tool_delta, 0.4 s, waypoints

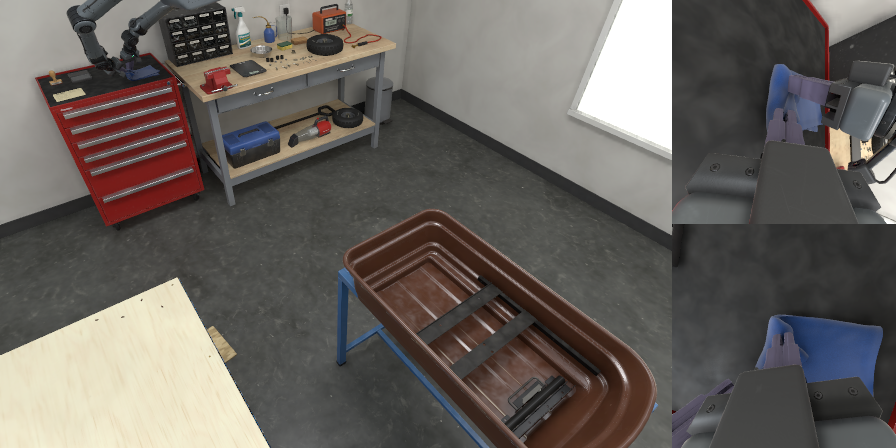R -1212 1042 2492, -37 90 23, 52 0 85, 3. L -1212 1022 2406, 9 58 81, 70 -61 36, 4. Base. Camera 2049, 0 68 74, 100 0 0

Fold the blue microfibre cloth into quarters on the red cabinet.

R496507505499500501497 L500498497500500501496 B500500500
